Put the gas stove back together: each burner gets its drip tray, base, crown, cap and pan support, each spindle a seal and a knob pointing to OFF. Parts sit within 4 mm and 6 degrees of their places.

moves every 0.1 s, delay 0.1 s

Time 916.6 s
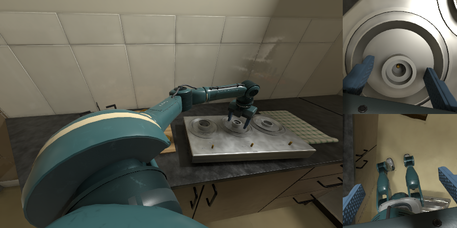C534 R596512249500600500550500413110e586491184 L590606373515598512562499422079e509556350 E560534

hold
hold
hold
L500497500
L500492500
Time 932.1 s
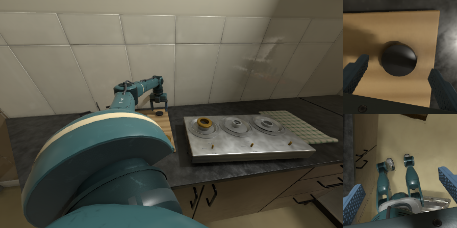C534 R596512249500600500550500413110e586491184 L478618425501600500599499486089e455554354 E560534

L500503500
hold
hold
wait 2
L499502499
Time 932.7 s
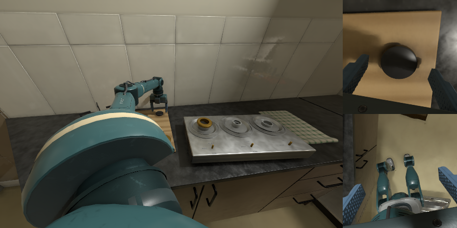C534 R596512249500600500550500413110e586491184 L478619425501600500599499486089e456555354 E560534

L499504499
L499505500
L500505500
L500506500
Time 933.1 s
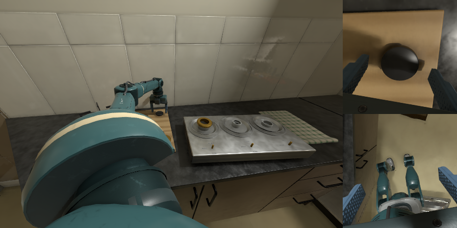C534 R596512249500600500550500413110e586491184 L477621425501600500599499486089e456555354 E560534

L500506499
L500506499
L500505500
L500504500
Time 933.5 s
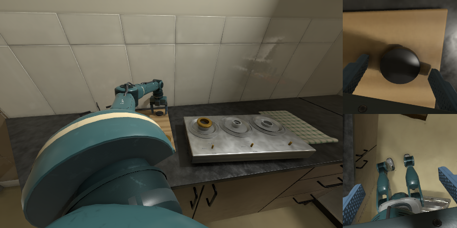C534 R596512249500600500550500413110e586491184 L477624425501600500599499486089e456556354 E560534

hold
hold
L500500500500500500460
L500500500500500500460
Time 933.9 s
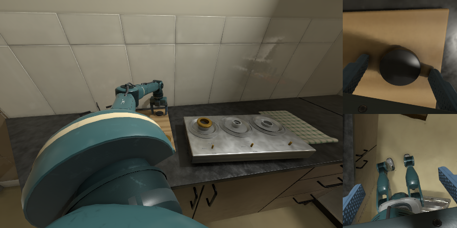C534 R596512249500600500550500413110e586491184 L477624425501600500599499486089e456556354 E560534

L500500500500500500460
L500500500500500500460
L500500500500500500460
L500500500500500500460
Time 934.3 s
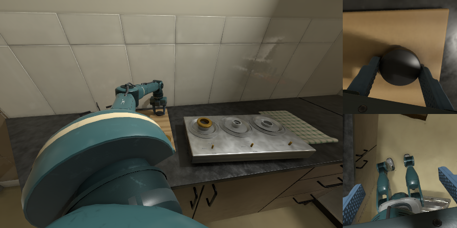C534 R596512249500600500550500413110e586491184 L477624425501600500599499486059e456556354 E560534

L500500500500500500490
L500500500500500500490
L500500500500500500490
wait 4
L500496500
L499491499
L500483499
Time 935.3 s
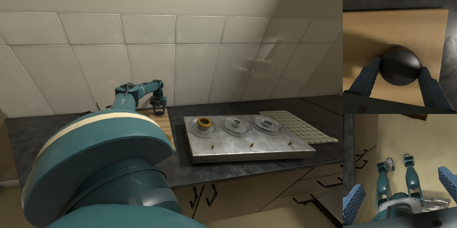C534 R596512249500600500550500413110e586491184 L477623424501600500599499486056e456556354 E560534

L502476498
L508471494500501500500
L514468489499502500500
L519466484499503500500
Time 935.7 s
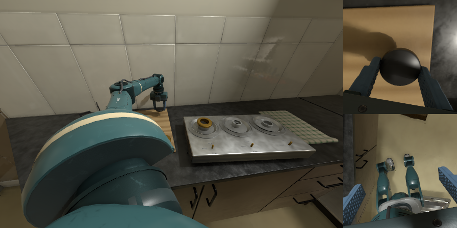C534 R596512249500600500550500413110e586491184 L479613423501600500599499485056e453553354 E560534

L523465481500503500500
L523464480500503500500
L524465480500504500500
L528472478499505500500
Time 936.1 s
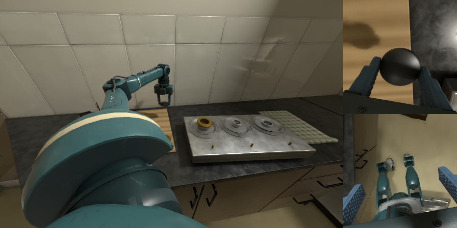C534 R596512249500600500550500413110e586491184 L489597415501600500598499480056e449550353 E560534

L534481473499506500500
L538490470500508500500
L539497467500510500500
L540501466499510500500
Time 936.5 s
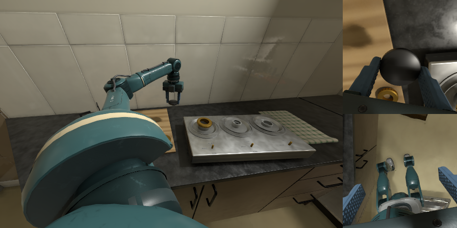C534 R596512249500600500550500413110e586491184 L504590403501600500595500470056e450549353 E560534

L541501465499510500500e513501505
L541501466499510500500e516500505
L540500466500510500500
L539501467500509500500
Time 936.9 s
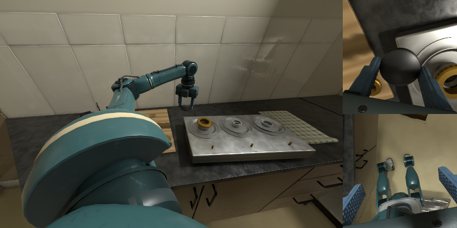C534 R596512249500600500550500413110e586491184 L522591388500600499590500456056e456550355 E560534

L538501469499508500500
L533502473499505499500
L528503477500503499500
L522505481
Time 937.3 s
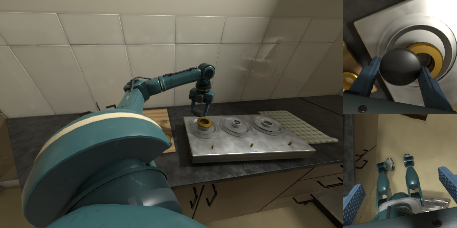C534 R596512249500600500550500413110e586492184 L537592375500600499585499447056e466552357 E560534

L517506485500501500500
L511508491
L505508496
L501507499
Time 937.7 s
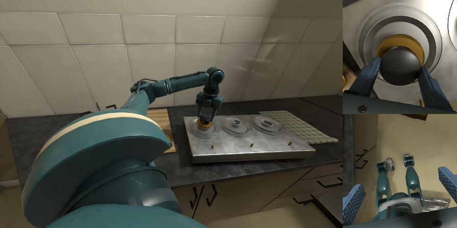C534 R596512249500600500550500413110e586491184 L543595369500600499584499446056e472554357 E560534

L501505500
L500503501
L500502501
hold
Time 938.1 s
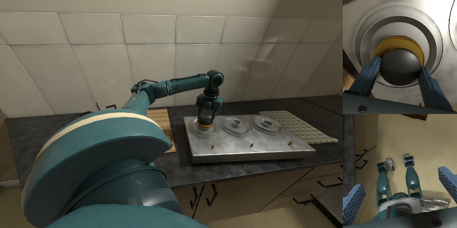C534 R596512249500600500550500413110e586491184 L544597370500600499584499446056e472554357 E560534

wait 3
L500501500
L499502501
hold
L499501501
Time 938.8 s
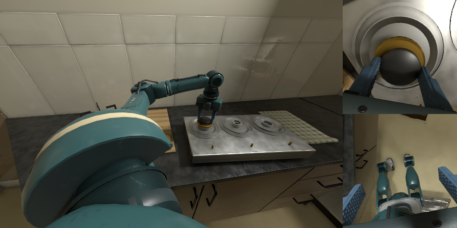C534 R596512249500600500550500413110e586492184 L544598370500600499584499446056e472555357 E560534

L500501500
L500501500
L500502500
hold
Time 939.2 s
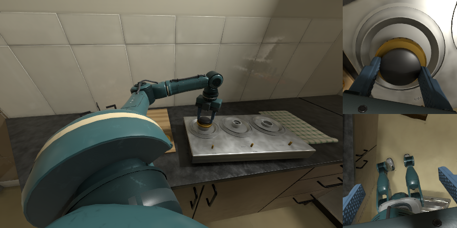C534 R596512249500600500550500413110e586492184 L543598370500600499584499446056e472555357 E560534

L500501500
L500501499
hold
hold
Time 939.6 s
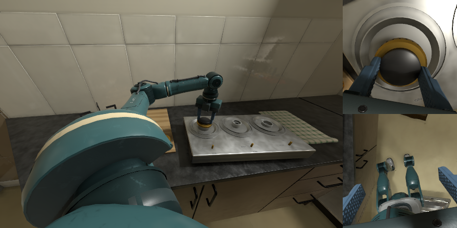C534 R596512249500600500550500413110e586492184 L543599370500600499584499446056e471555357 E560534

hold
L500500500500500500515
L500500500500500500514
hold
hold
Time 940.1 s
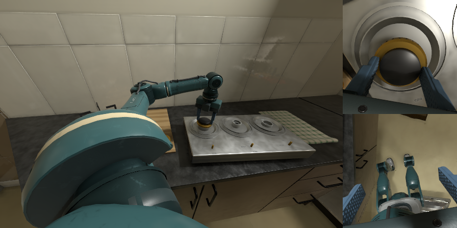C534 R596512249500600500550500413110e586492184 L543599370501600499584499446066e471555357 E560534

L500498500
L500493500
L498486501
L496480502500501500500
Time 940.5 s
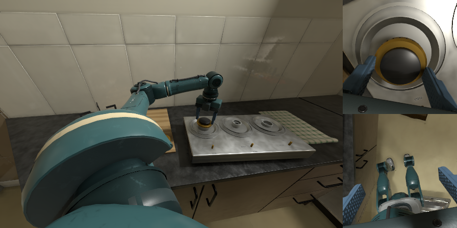C534 R596512249500600500550500413110e586492184 L543598370500600499584499446070e471555357 E560534

L487477503500503500500
L473479505500506500500
L461482507500508500500
L454483508500510500500
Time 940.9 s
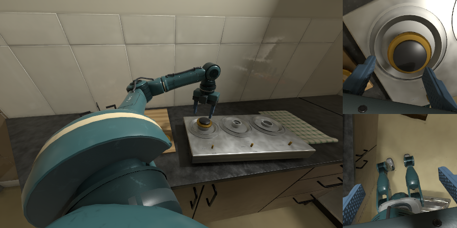C534 R596512249500600500550500413110e586492184 L537589371501600499582499442070e467552357 E560534

L452484508500511500500
L453485509500510501500
L452487508499510501500
L451489506499511500500
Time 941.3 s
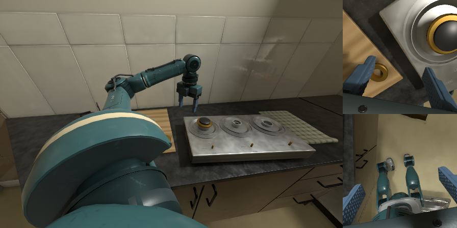C534 R596512249500600500550500413110e586492184 L517582375500600500572499430070e449548353 E560534

L449492504500512500500e461494479
L448495502500513500500e462496477
L448495503500513501500e465497476
L449492504500514500500
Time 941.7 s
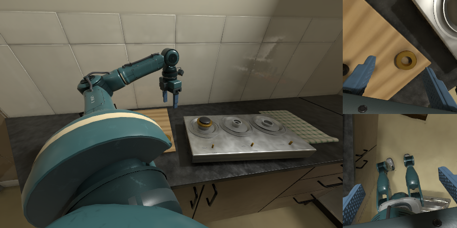C534 R596511249500600500550500413110e586491185 L495577377501600499558499418070e432544344 E560534

L448492504500514500500e470489472
L448493502500513501500e471481468
L449494502500513501500e475474467
L449495502500514500500e479473467
